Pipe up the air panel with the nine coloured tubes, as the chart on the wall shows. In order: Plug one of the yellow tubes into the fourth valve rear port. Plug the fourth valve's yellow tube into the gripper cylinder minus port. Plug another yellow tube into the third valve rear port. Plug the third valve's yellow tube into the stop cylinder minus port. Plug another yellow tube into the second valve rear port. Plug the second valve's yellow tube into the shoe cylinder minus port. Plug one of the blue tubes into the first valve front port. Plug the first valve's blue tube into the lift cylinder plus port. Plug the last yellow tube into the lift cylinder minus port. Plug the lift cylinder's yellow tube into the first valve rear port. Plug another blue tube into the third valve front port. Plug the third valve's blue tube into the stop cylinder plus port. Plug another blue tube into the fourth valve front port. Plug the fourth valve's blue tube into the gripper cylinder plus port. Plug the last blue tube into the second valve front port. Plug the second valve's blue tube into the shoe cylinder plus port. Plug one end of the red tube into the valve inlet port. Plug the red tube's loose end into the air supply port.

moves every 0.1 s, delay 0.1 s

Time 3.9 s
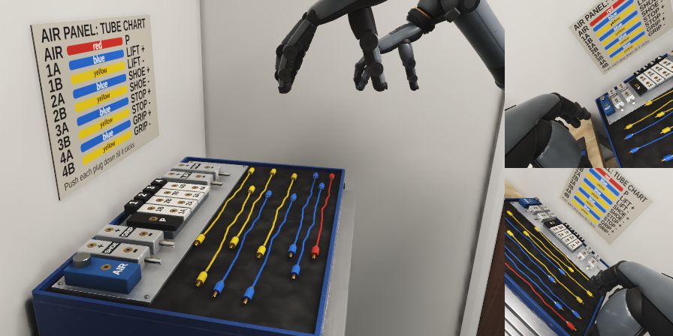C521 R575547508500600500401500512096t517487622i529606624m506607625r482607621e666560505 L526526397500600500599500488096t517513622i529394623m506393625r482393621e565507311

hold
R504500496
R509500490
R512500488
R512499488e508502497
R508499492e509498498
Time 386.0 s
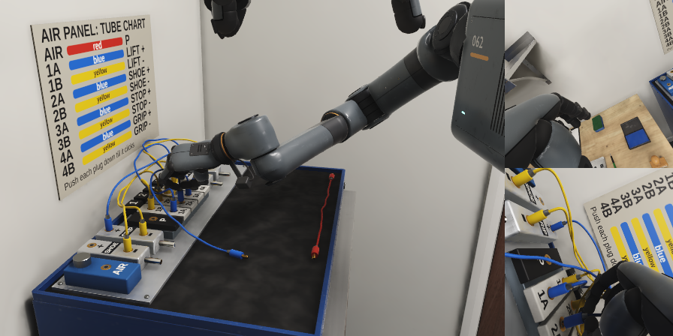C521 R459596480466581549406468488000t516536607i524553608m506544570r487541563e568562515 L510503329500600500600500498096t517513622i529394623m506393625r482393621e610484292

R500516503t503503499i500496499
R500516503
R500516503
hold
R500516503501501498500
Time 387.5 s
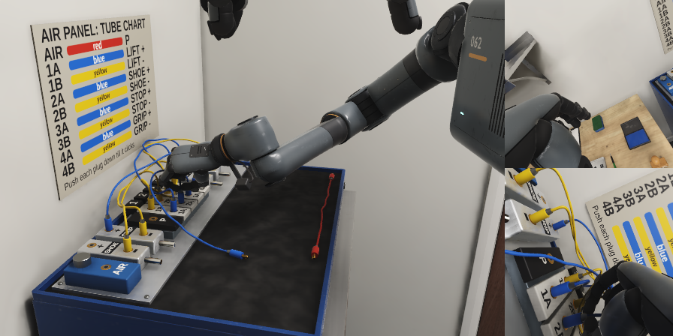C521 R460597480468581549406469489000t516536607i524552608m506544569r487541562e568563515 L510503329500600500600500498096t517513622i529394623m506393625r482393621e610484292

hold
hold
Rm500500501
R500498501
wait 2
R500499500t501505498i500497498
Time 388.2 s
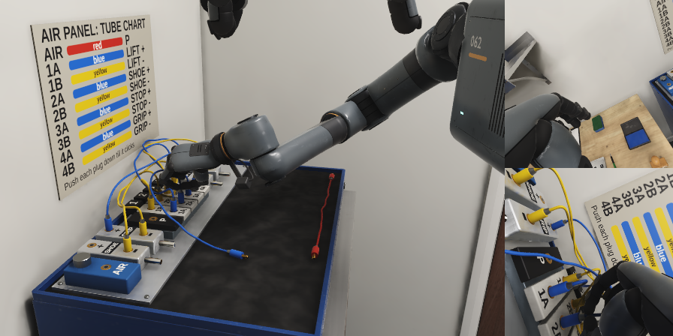C521 R460596480468581550406469489000t517536607i524552608m506544570r487541562e568563515 L510503329500600500600500498096t517513622i529394623m506393625r482393621e610484292

Rt501504498
R500499500
R500500500t501502499i500500499m500500501r500500501
Rt500497500i500506500m500500503r500499503
R502498496t500494501i501510501m500500504r500499504e498498502
R504495491499499500500i501510501m500500504
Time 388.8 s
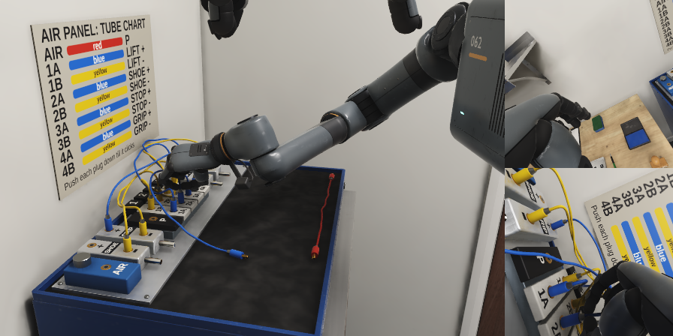C521 R460596480467580550406469489000t517535608i525555608m506544572r487540564e568563515 L510503329500600500600500498096t517513622i529394623m506393625r482393621e610484292

R505491489498498498500t500496500r500500502
R506486487496496497500i500502500
R508478483493494496500
R511473479490491494500
R514480477488489490500
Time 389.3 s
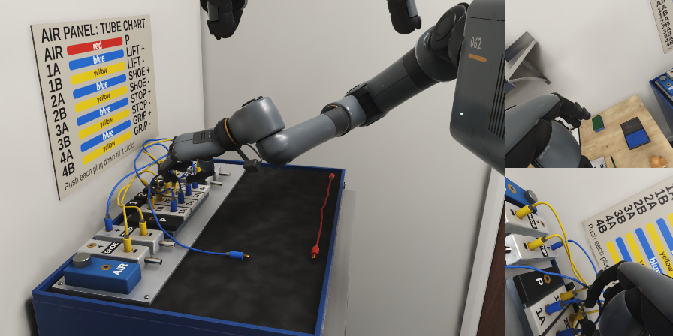C521 R463588471468586540405472484007t517530608i525562609m506544575r487540567e568561517 L510503329500600500600500498096t517513622i529394623m506393625r482393621e609484292

R517492477486487488500
R519500477485485487500
R521505477485484485500
R521507477485485485500e502488508
R520507476485485484500e498489506
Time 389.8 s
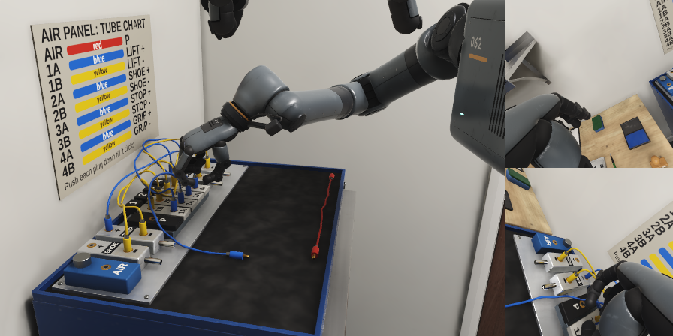C521 R473587457485599508407489464007t517530608i525562609m506544575r487540567e570556521 L510503329500600500600500498096t517513622i529394623m506393625r482393621e610484292

R520507475487484483500
R519508475488484483500
R517512478489486483500
R514516481490487484500
R508525488492489487500
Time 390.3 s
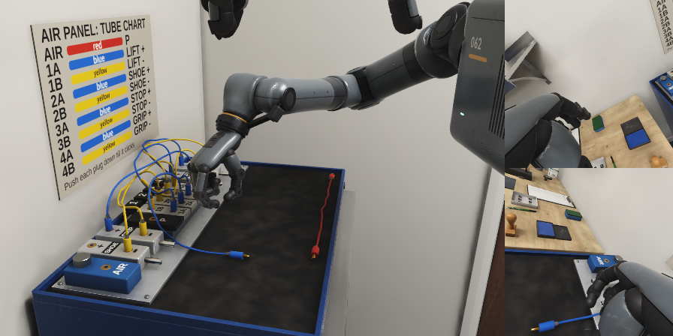C521 R485592443517597484420505441007t517530608i525562609m506544575r487540567e566552522 L510503329500600500600500498096t517513622i529394623m506393625r482393621e610484292

R502531495494492490500
R501530498496494492500
R500524500498496495500
R499513500499498497500
R500504500
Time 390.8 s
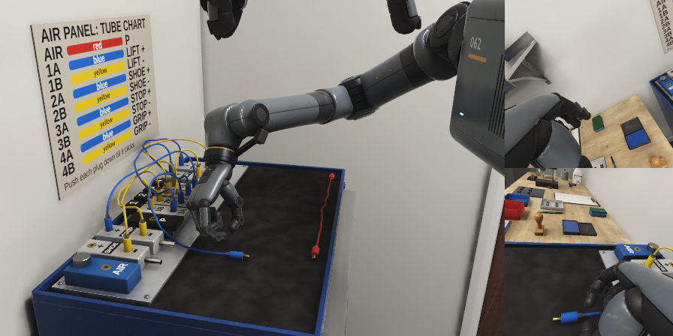C521 R487606440535592479429511430007t517530608i525562609m506544575r487540567e562557516 L509503329500600500600500498096t517513622i529394623m506393625r482393621e610484292

hold
hold
hold
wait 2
R500501500
hold
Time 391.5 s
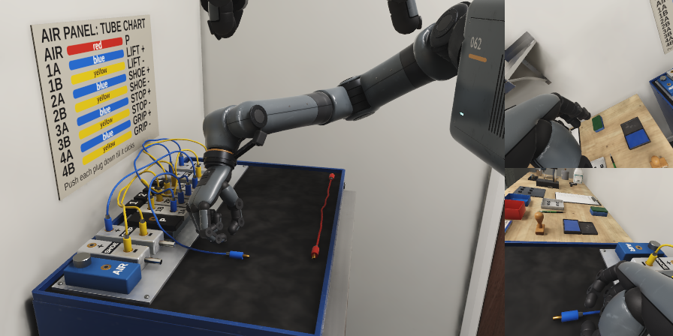C521 R487606440535591479429511430007t517530608i525562609m506544575r487540567e562557516 L510503329500600500600500498096t517513622i529394623m506393625r482393621e610484292

hold
hold
R501501498500497500500
R502502495500493501500
R503504493500490501500
R504505492500489500500
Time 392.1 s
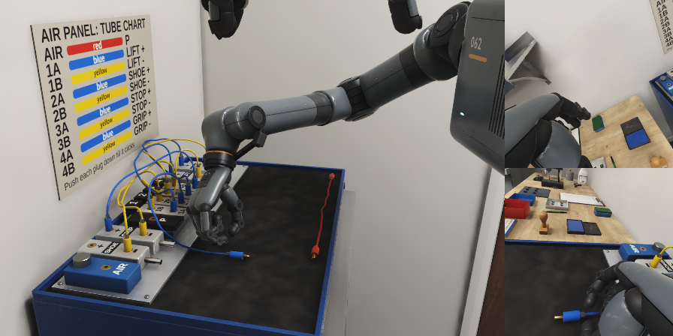C521 R487607440535592481433511427007t517530608i525562609m506544575r487540567e561557515 L510503329500600500600500498096t517513622i529394623m506393625r482393621e610484292

R503504492500489500500
R503504492500489500500
R502505495500492500500
R502506497500496500500
R501508499
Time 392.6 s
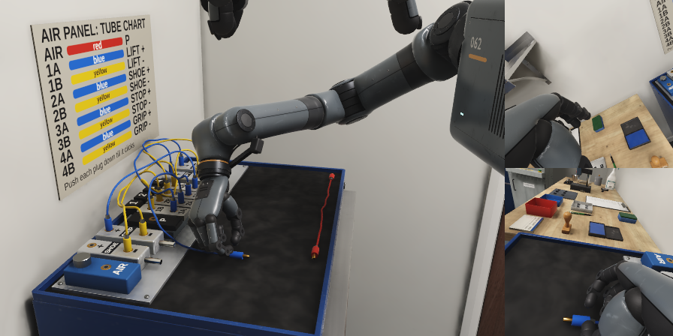C521 R489610436539591488449511415007t517530608i525562609m506544575r487540567e556558510 L510503329500600500600500498096t517513622i529394623m506393625r482393621e610484292

R500508500
R500508500
R500507500
R500505500
hold
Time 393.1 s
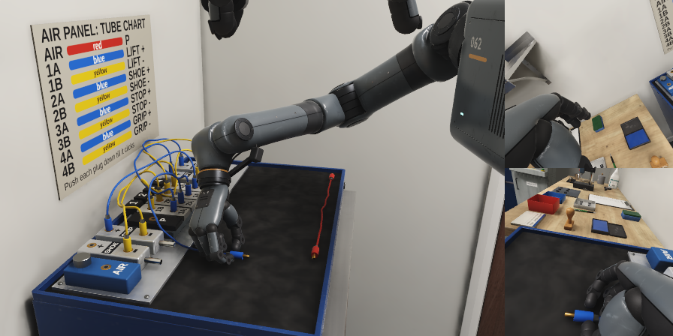C521 R489614436539591489449511414007t517530608i525562609m506544575r487540567e556560509 L510503329500600500600500498096t517513622i529394623m506393625r482393621e610484292

hold
hold
Rt500503500i500498500
Rt500506500i500495500
hold
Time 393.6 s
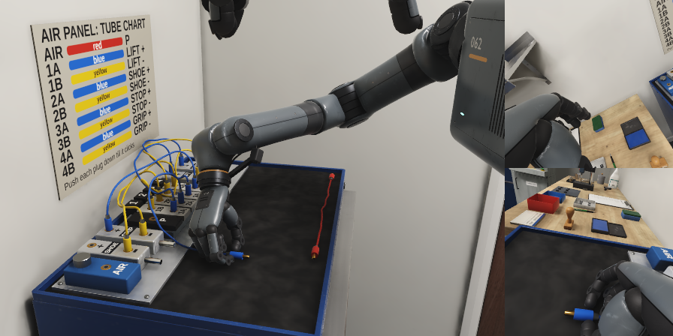C521 R489614436539592489449511415005t518531607i525561609m506544575r487540567e556560509 L510503329500600500600500498096t517513622i529394623m506393625r482393621e610484292

Ri500495500
Rt500499500i500499499
Rt500501499i500497498m500500498r500500498
Rm500500497r500500497
Rt500503499i500496498
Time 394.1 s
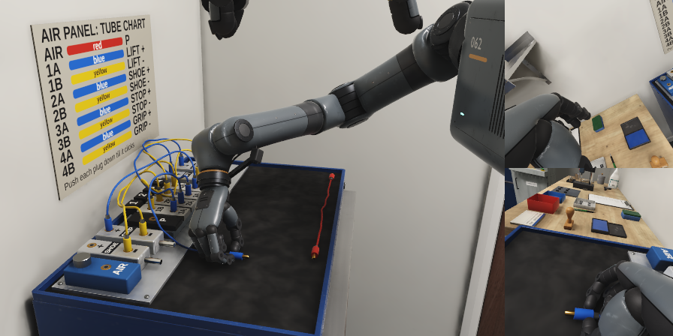C521 R489614436539592489449511415001t518534607i525558609m506544574r487540566e556560509 L510503329500600500600500498096t517513622i529394623m506393625r482393621e610484292

Rm500500497r500500497
Rm500500497r500500497
Rm500500497
Rm500500497r500500497
R500500500
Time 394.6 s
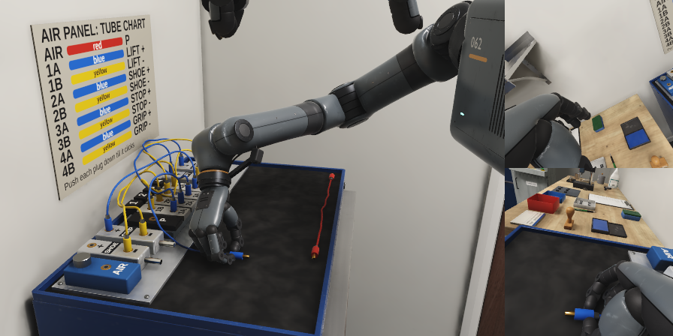C521 R489614436539591489449511415000t517534607i525558608m506544569r487540561e556560509 L510503329500600500600500498096t517513622i529394623m506393625r482393621e610484292

R500498500m500500497r500501498
R500495500i500497499m500500497
R500492500t501501500m500500499r500501499
R500491500m500500501r500501501
R500488500r500500501
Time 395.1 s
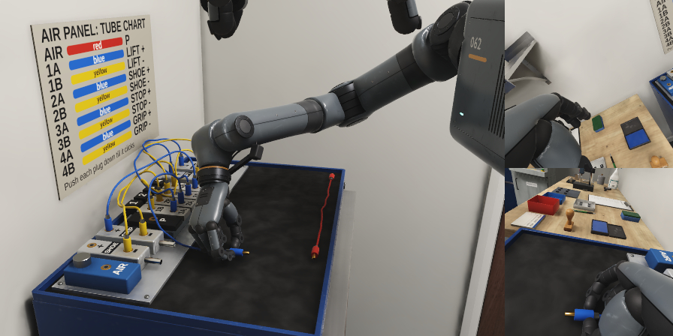C521 R489612436539591489449511415001t517534607i525557609m506544566r487541559e556559510 L510503329500600500600500498096t517513622i529394623m506393625r482393621e610484292

R500484501t500502499i500498499m500500502
R500484501
R500487500
R500492500
hold
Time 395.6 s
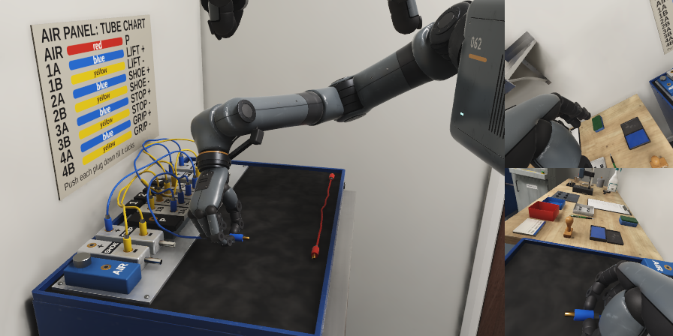C521 R489605436539592489449511415001t517533607i525557609m506544568r487541560e555557511 L510503329500600500600500498096t517513622i529394623m506393625r482393621e610484292

R500500500
hold
R500499500t501503499r500500501
R496490499500500503500i500497499
R490478499501501507500m500500499r500500499
R483467499502502511500m500500498
R477461499503502514500t501504499
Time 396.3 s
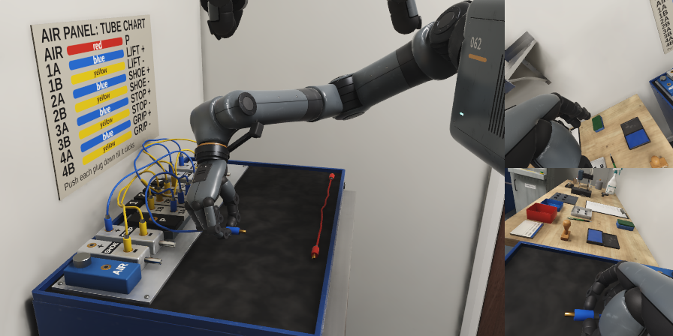C521 R487601435536593489449510415001t517533607i525557609m506544568r487541561e555555512 L510503329500600500600500498096t517513622i529394623m506393625r482393621e610484292

R470466497505503519500i500497498r500501499
R462476496506504523500
R458484495506504524500t501504498i499496498m500500499
R458488495506504525500t502505498i500495498m500501498r500500499
R457490495506505526500t502506498r500500498
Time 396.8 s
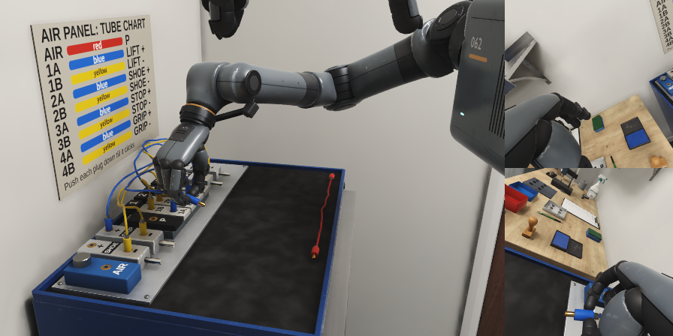C521 R467584434498600498442497418000t517534607i525557608m506544566r487542559e550550511 L510503329500600500600500498096t517513622i529394623m506393625r482393621e610484292

R456490495506505526500t502507497i500494497m500501498
R456491495507504526500i499493496r500501499
R455491495508504526500t501507497r500501499
R457495496507505525500t501508497
R462501497506504522500t502508497
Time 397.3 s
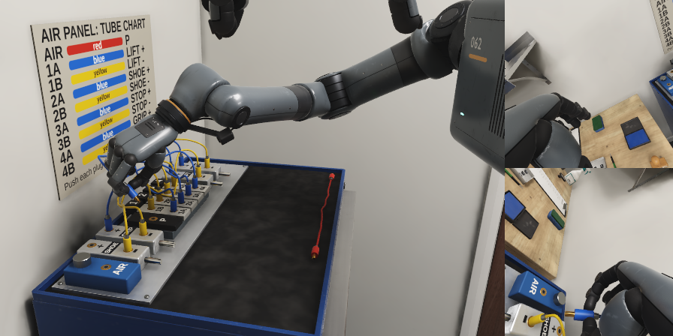C521 R441577433453587513442480421000t517534607i525556608m506545564r486543557e545554502 L510503329500600500600500498096t517513622i529394623m506393625r482393621e610484292

R473514499506503517500
R484525501504502513500
R491531502503502510500
R494532503503502508500
R495530503502501507500
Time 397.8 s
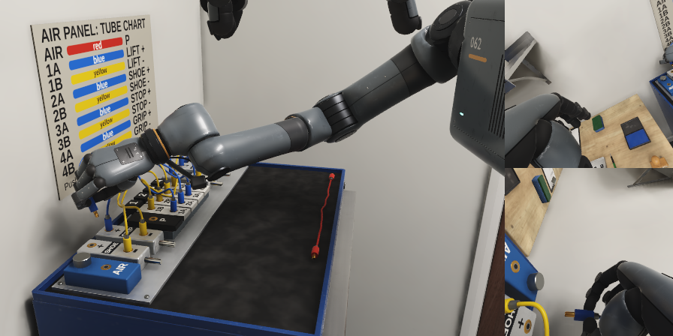C521 R427585433431568524445471422000t517535607i525556608m506545564r486543556e546564490 L510503329500600500600500498096t517513622i529394623m506393625r482393621e610484292

R495525503501501505500
R497515501501501503500t502505498i500495498
R499505500t501503499i500497499
Rm500499501r500499501
R501500501i500496498
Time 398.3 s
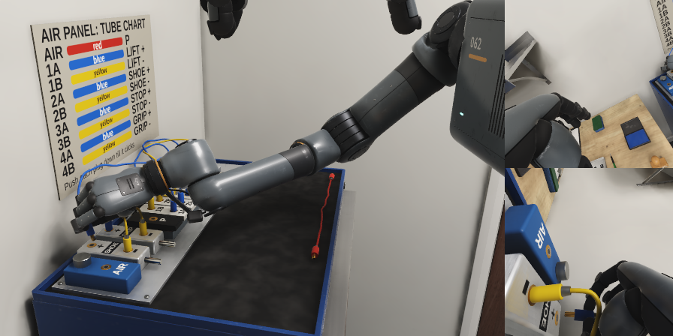C521 R425595434426562526446469421000t517534608i525557609m506545564r486543556e550571483 L510503329500600500600500498096t517513622i529394623m506393625r482393621e610484292

Rt501505498r500499502
R499503501501500501500i500495498r500500501
R499506502501500502500
R499506502m500501499r500501499
R498504501500500501500
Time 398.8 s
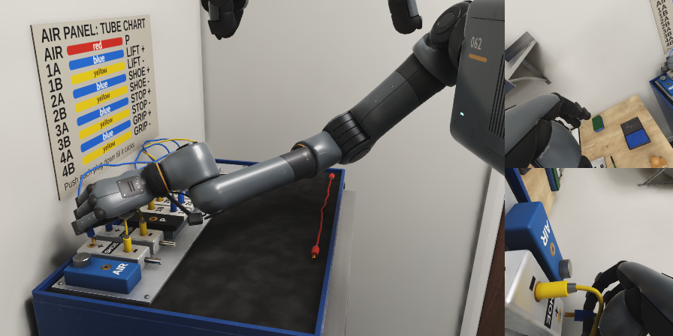C521 R425596434426561527447470421000t517534608i525557609m506544565r487542558e551572482 L510503329500600500600500498096t517513622i529394623m506393625r482393621e610484292

R498502500
R498502500
R497501501
R497501501
R497501501
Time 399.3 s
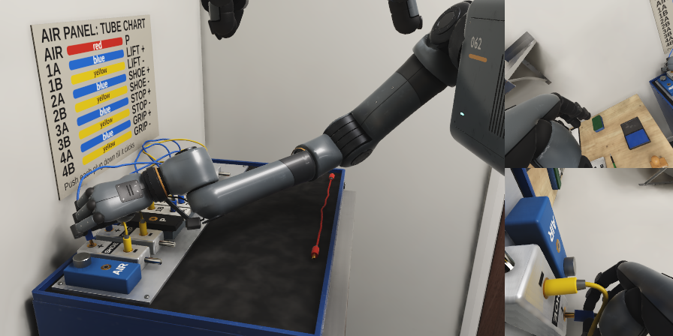C521 R423598434425560527447469421000t516534608i525557609m506545564r486543557e550572481 L510503329500600500600500498096t517513622i529394623m506393625r482393621e610484292

R498501501
R498502501
R499502500
R502501499
R505501499
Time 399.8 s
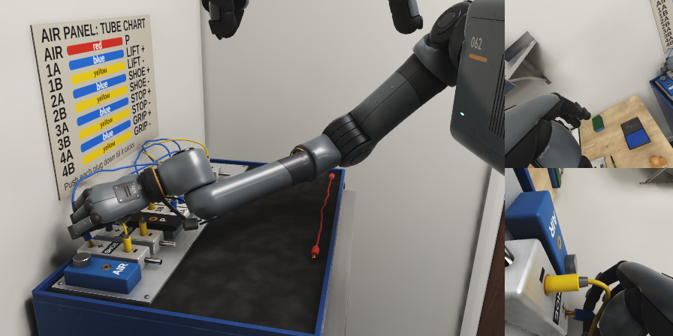C521 R422598435425560527447469421000t516534608i525556609m506545564r486543557e550572480 L510503329500600500600500498096t517513622i529394623m506393625r482393621e610484292

R506501498t502506498i500495497
R506501497t502507497i499494496
R506502498t502508497i499493496
R505503498t502509496i499492495
R503505498t503510496i499491495
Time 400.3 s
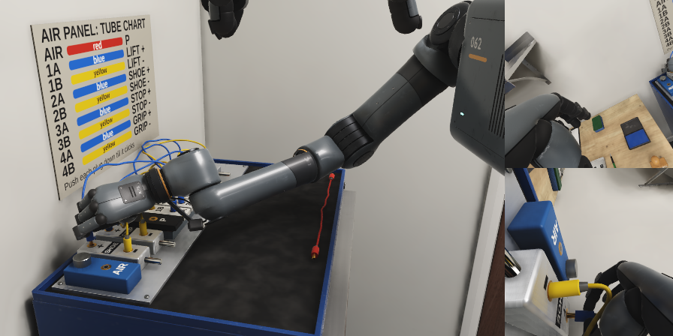C521 R425598434425560527447469421000t516535608i525557609m506545564r486543557e552573481 L510503329500600500600500498096t517513622i529394623m506393625r482393621e609484292

R502507499t503511495i499490494
hold
R501505499i499489494r500500499
hold
hold
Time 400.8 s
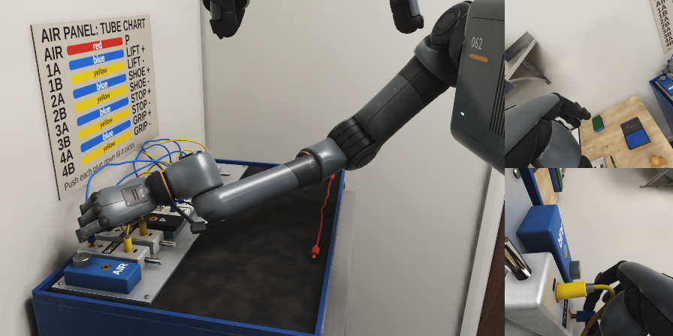C521 R426600434425560526447469421000t514535607i525557610m506545564r486543557e552574480 L510503329500600500600500498096t517513622i529394623m506393625r482393621e609484292

hold
R501502500i499490494r500500501
R501500500t504505498i500495496m500499504r500499504
Rt503499499i500501498m500500506r500499505
R500499500t503496500i500505499m500498509r500497507
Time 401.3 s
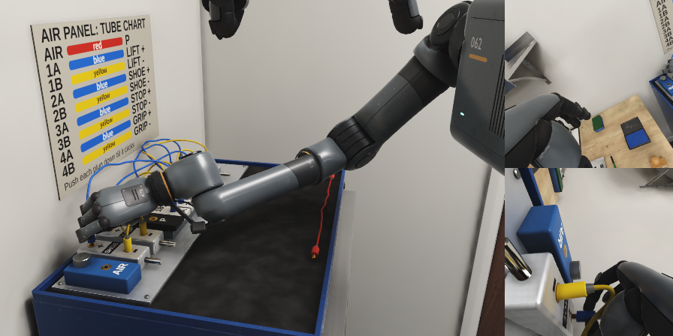C521 R426600434425561526447469421000t514535607i525557610m506545564r486543557e552574480 L510503329500600500600500498096t517513622i529394623m506393625r482393621e610484292

R500498500498500498500t503495500m500499508r500499506
R499496499496500495500i501504500m500500505r500499505
R498493499495499491500t501497500r500500503
R498492499493498489500i500501500m500500501
R498492500493498488500i500499500
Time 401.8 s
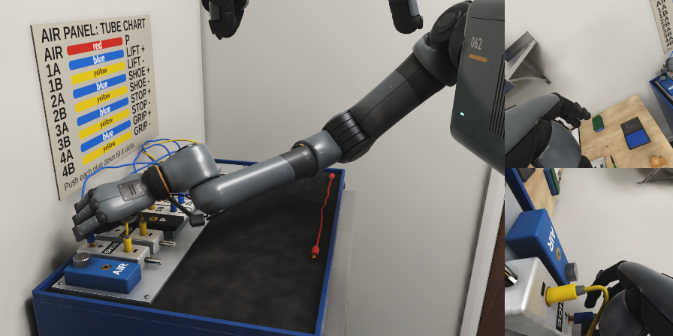C521 R425598433430567523445469422006t518530607i525562609m506544574r487540566e549570485 L510503329500600500600500498096t517513622i529394623m506393625r482393621e610484292

R499493500493498488500t500501500i500499500
R499494500494499491500
R500496500496499494500e492485507
R500498500t499501500e495490505
hold
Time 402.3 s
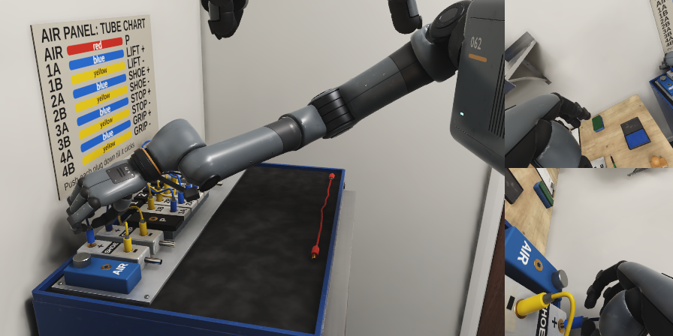C521 R425595433442580513441470425006t518531607i525562609m506544575r487540566e542559491 L510503329500600500600500498096t517513622i529394623m506393625r482393621e610484292

hold
hold
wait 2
R498499502500501500500t500504500i499496500
R497499503499501499500
Ri499495500
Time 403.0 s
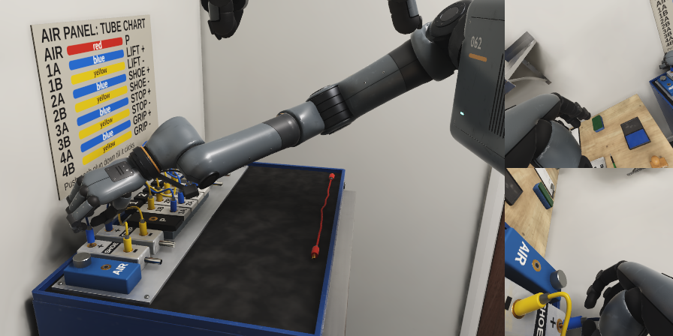C521 R425595434443581513441470425004t517532607i525561609m506544575r487540566e542558491 L510503329500600500600500498096t517513622i529394623m506393625r482393621e610484292

R499501501500500500500t500498500i499495500
Ri499495500
R500502499i499495500
Ri499495500
R500501500i499495499
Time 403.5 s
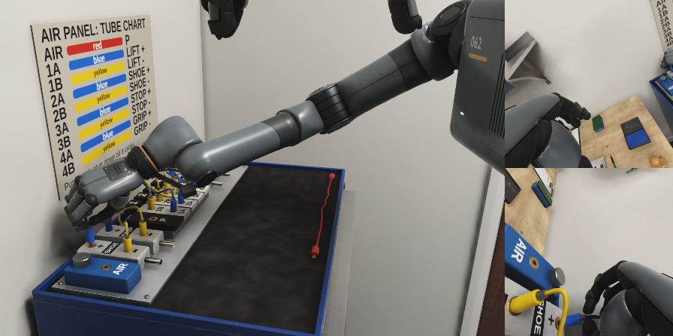C521 R424595434443582512440470426000t517532607i524553609m506543575r487540566e541558491 L510503329500600500600500498096t517513622i529394623m506393625r482393621e610484292

Ri499495499
Rt501505499i500498498
R500504501t501508498i500496497m500500498r500500498
R500508501t501509498m500500497r500500497
R500511501t502509497i500494496
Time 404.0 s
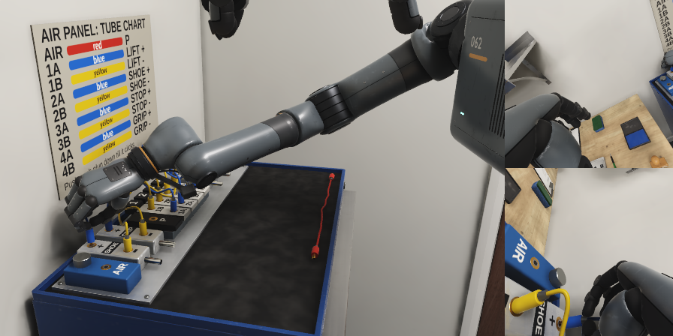C521 R424595434443581512441470426000t517532607i524551609m506543575r487540566e541558491 L510503329500600500600500498096t517513622i529394623m506393625r482393621e610484292

R499513501i499493496m500500497r500500497
R498516501t503509497i499492496m500500497r500500497
R498518502i499491496m500500497
R498520503
R498520504t505510496i499490495m500500497r500501498
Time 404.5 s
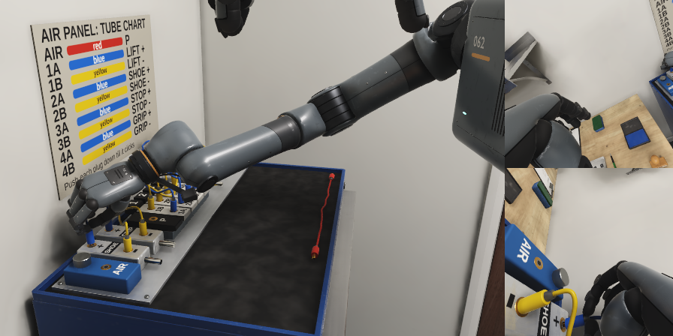C521 R424597434442581511441469425000t514534607i524551608m506544570r487540561e542559490 L511503329499600500600501498096t517513622i529394623m506393625r482393621e610484292

R498520505
Rt505511495i499489494m500500497r500501498
hold
Rt506512495i499488494m500501498r500501498
hold
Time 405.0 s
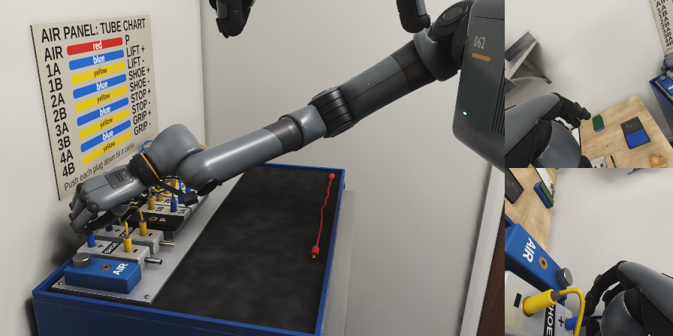C521 R424598433442581511441469425000t513534607i524551607m506544566r487542559e542559489 L511503329499600500600501498096t517513622i529394623m506393625r482393621e610484292

R498512505t506509497i499492497
R498508505
R498504504t506510497i499491496r500500501
R498500504
R499497504t506511495i499490494
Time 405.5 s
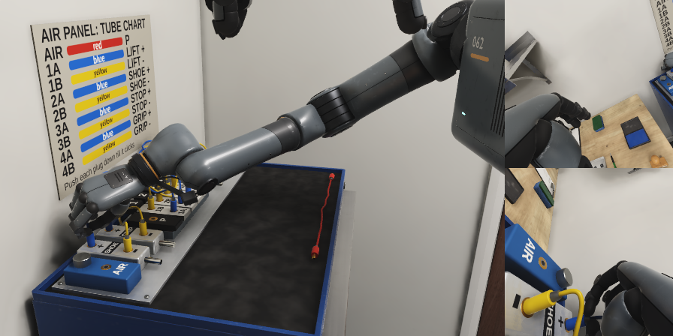C521 R424598433443581511441469425000t513535607i524551608m506545565r486542557e542559490 L510503329500600500600500498096t517513622i529394623m506393625r482393621e610484292

R499496503t505512494i499489493r500500499
Rt505513493i499488492m500500499
R499497502
hold
hold
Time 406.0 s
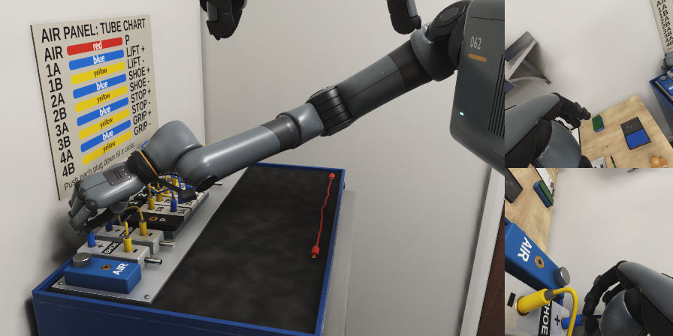C521 R424597434444582512440470426000t515536607i524550609m506545564r486542557e542559490 L509503329500600500600500498096t517513622i529394623m506393625r482393621e610484292

R500499502t504512494i499488492
R501499501t504508496i500494495m500500502r500500501
R505497500t503501499i501504499m500499507r500499505
R509494498t502495500i501511500m500499509r500500507
R513486495498498497500t502494501i501512501m500500506r500498507
R518480494497496494500t501494501i501510501m500500505r500499505
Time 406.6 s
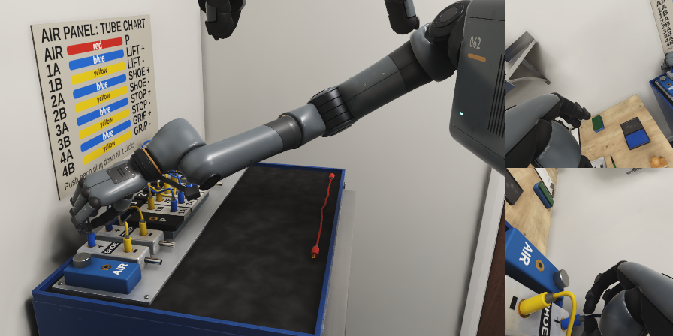C521 R426595433444582512440470426000t517534607i525556608m506543571r487542563e543559492 L509503329500600500600500498096t517513622i529394623m506393625r482393621e610484292

R525475497497493491500t500497500i500504500
R532474504496491489500
R539483519496490488500r500500501
R545495534497489488500t500501500
R548500542498489489500
